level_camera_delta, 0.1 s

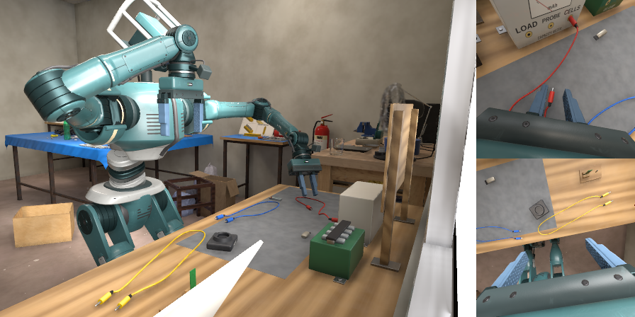R -134 71 818, 0 100 0, -52 0 -85, 110. L 256 312 1135, 13 82 -56, -97 -1 -24, 30. Base. Camera 375, 0 17 99, 100 -2 0

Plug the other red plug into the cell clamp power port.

R500500500 L500505509501504500500 B500500500
